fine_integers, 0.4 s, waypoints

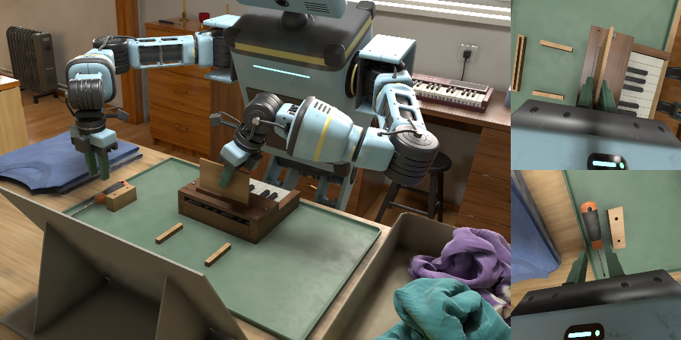R 553 -285 92, -6 0 -100, 0 100 0, 32. L 450 31 127, 0 -42 -91, -100 0 0, 12. Base. Camera 1267 585 649, -77 -45 -44, -53 85 5
55316,-28470,9170,58,-30842,44,3223,44960,3056,12732,19822,-19772,4354,1237,0,0,0

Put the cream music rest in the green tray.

55317,-28468,9162,59,-30840,45,3223,45022,3042,13177,19831,-19769,4361,2,-8,-2,0
